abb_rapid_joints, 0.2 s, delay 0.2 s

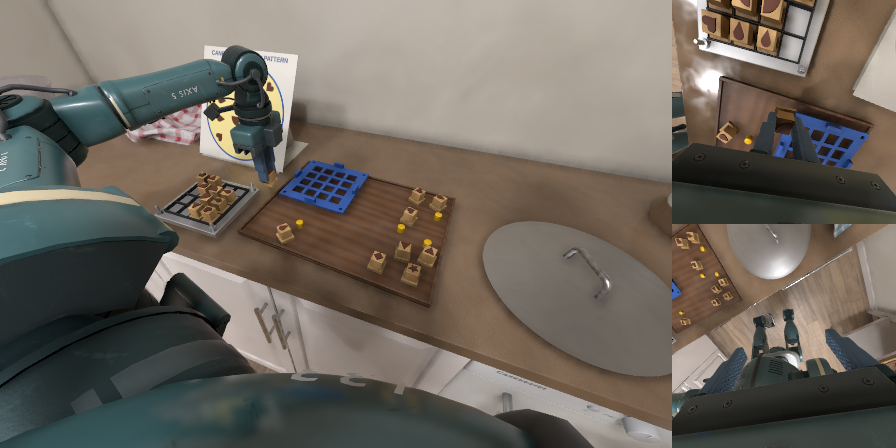R joints 161 27 -115 84 -30 109 -127, 323 -140 1361, 0 0 -100, 0 -100 0, 110. L joints 91 82 -86 96 -89 95 -59, 411 479 1007, 1 0 -100, 96 29 1, 22. Torso joints 412. Base. Head 37 44. Camera 95 49 1343, 57 43 -70, 60 -80 0
T_ROB_R: MoveAbsJ [161.3,27.4,-115.5,84.5,-30.4,109.5,-126.9], vmax, fine, tool0;
T_ROB_R: g_MoveTo 110.0;
T_ROB_L: MoveAbsJ [91.4,81.6,-86.5,95.8,-89.5,94.5,-59.1], vmax, fine, tool0;
T_ROB_L: g_MoveTo 21.8;
Set_torso [411.7];
Set_base [0.0,0.0,0.0];
Set_head [36.7,44.3];

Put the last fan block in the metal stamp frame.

T_ROB_L: MoveAbsJ [89.9,96.4,-84.9,95.9,-89.4,95.0,-74.0], vmax, fine, tool0;
T_ROB_L: g_MoveTo 12.8;
